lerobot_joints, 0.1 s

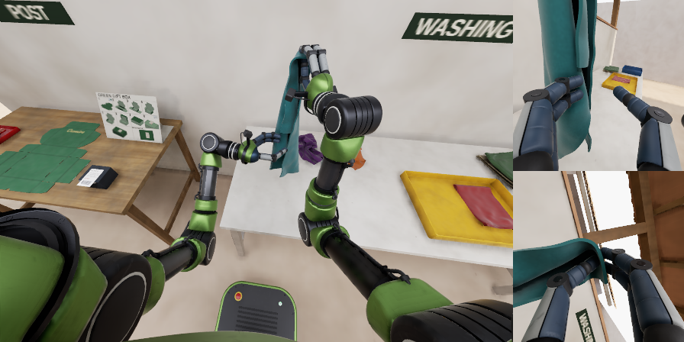R joints -16 37 135 4 -98 0, 630 -43 686, 86 32 40, -37 -14 92, 0, tips 0 -6 146, 12 10 148, -12 9 147. L joints 0 19 106 98 -102 35, 576 -7 423, 44 -90 0, -90 -44 0, 43, tips 0 30 145, 12 -30 147, -12 -29 147. Torso joints 642. Base. Head 8 52. Camera 109 11 861, 61 9 -79, 14 -99 0
{"right_j1.pos": -16.4, "right_j2.pos": 37.2, "right_j3.pos": 134.9, "right_j4.pos": 3.9, "right_j5.pos": -98.4, "right_j6.pos": -0.4, "right_grip.pos": 0, "right_thumb_x.pos": 0.0, "right_thumb_y.pos": -5.7, "right_thumb_z.pos": 145.7, "right_index_x.pos": 11.5, "right_index_y.pos": 10.0, "right_index_z.pos": 148.1, "right_middle_x.pos": -11.5, "right_middle_y.pos": 8.9, "right_middle_z.pos": 147.4, "left_j1.pos": 0.5, "left_j2.pos": 18.6, "left_j3.pos": 106.1, "left_j4.pos": 98.2, "left_j5.pos": -102.0, "left_j6.pos": 35.5, "left_grip.pos": 34, "left_thumb_x.pos": 0.0, "left_thumb_y.pos": 30.3, "left_thumb_z.pos": 145.2, "left_index_x.pos": 11.5, "left_index_y.pos": -29.6, "left_index_z.pos": 146.5, "left_middle_x.pos": -11.5, "left_middle_y.pos": -29.5, "left_middle_z.pos": 146.6, "t1.pos": 642.4, "forward.pos": 0.0, "left.pos": 0.0, "turn_left.pos": 0.0, "pan.pos": 8.0, "tilt.pos": 52.0}

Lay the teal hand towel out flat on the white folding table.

{"right_j1.pos": -16.4, "right_j2.pos": 37.2, "right_j3.pos": 134.9, "right_j4.pos": 3.9, "right_j5.pos": -98.3, "right_j6.pos": -0.4, "right_grip.pos": 0, "right_thumb_x.pos": 0.0, "right_thumb_y.pos": 9.0, "right_thumb_z.pos": 138.7, "right_index_x.pos": 11.5, "right_index_y.pos": -5.1, "right_index_z.pos": 141.6, "right_middle_x.pos": -11.5, "right_middle_y.pos": -3.4, "right_middle_z.pos": 142.4, "left_j1.pos": 0.2, "left_j2.pos": 20.8, "left_j3.pos": 102.9, "left_j4.pos": 97.8, "left_j5.pos": -101.9, "left_j6.pos": 34.5, "left_grip.pos": 34, "left_thumb_x.pos": 0.0, "left_thumb_y.pos": 29.8, "left_thumb_z.pos": 145.1, "left_index_x.pos": 11.5, "left_index_y.pos": -29.3, "left_index_z.pos": 146.5, "left_middle_x.pos": -11.5, "left_middle_y.pos": -29.1, "left_middle_z.pos": 146.6, "t1.pos": 642.4, "forward.pos": 0.0, "left.pos": -0.1, "turn_left.pos": 0.0, "pan.pos": 8.0, "tilt.pos": 52.0}
